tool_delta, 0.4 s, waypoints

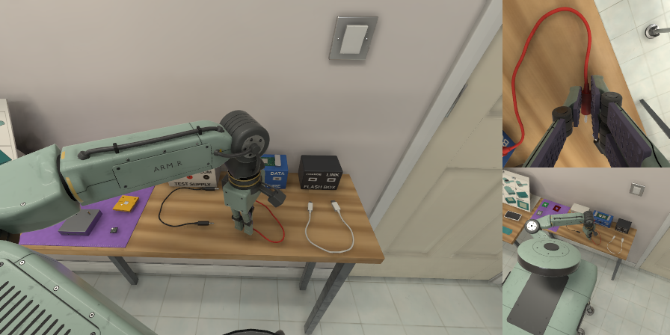R -12 462 326, 0 100 0, -47 0 -88, 10. Base. Head 0 41. Camera 516, 0 66 75, 100 0 0

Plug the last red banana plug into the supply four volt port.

R415480483500500554490 B500500500 E500500
